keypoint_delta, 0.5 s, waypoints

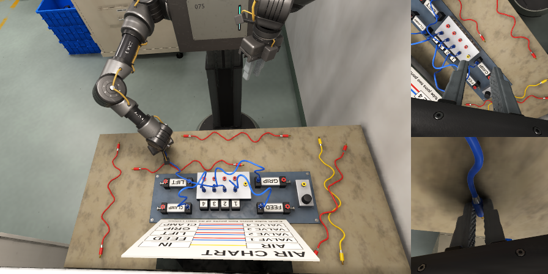R -330 1031 541, -23 91 34, -83 0 -56, 12. L 81 550 525, -21 97 -10, 81 23 54, 30. Base. Camera 1048, -9 87 49, 99 11 0

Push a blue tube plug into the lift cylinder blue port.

R487399500532511472553516484 L500500500 B500500500
